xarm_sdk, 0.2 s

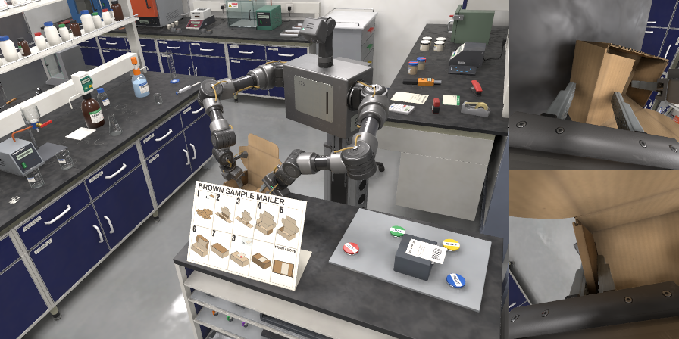R 471 -158 915, -35 -6 -94, 0 100 -7, 12. L 484 46 950, 1 -60 -80, 1 -80 60, 59. Base. Camera 1415 1117 1995, -53 -65 -54, -73 68 -9
right.set_servo_cartesian([470.7, -158.3, 915.2, -175.8, -20.2, 178.4])
right.set_gripper_position(91)
left.set_servo_cartesian([484.0, 46.1, 950.1, 143.0, 0.0, 0.5])
left.set_gripper_position(452)
base.move(0.0, 0.0, 0.0)

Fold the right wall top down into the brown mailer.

right.set_servo_cartesian([469.9, -157.9, 912.0, -174.3, -20.2, 178.1])
right.set_gripper_position(69)
left.set_servo_cartesian([485.2, 46.4, 947.4, 147.0, 0.0, 0.5])
left.set_gripper_position(421)
